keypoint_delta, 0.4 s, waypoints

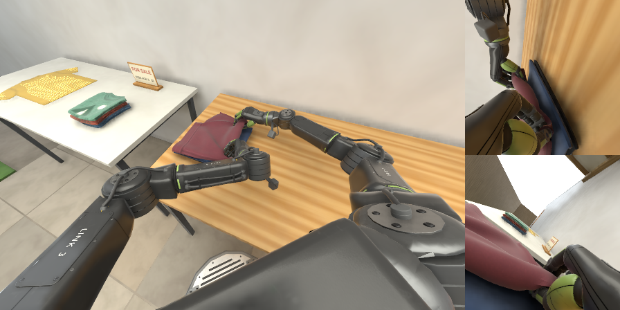R 26 475 578, -56 79 26, -72 -62 32, 1, tips 23 42 123, 20 60 126, 4 56 125, -13 51 122, -28 53 109. L -7 477 377, -63 73 27, -40 0 -92, 0, tips 18 -46 122, 16 -60 126, 4 -53 125, -13 -50 122, -28 -52 109. Base. Head -22 50. Camera 530, 0 77 64, 100 0 0

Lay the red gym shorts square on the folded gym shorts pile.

R502501500496497501503502499t496524488i500481493m500493496r501500500l500501500 L500502498501501500501501500t501480490i504519493m500505497r500499500l500499500 B500501500 E499500
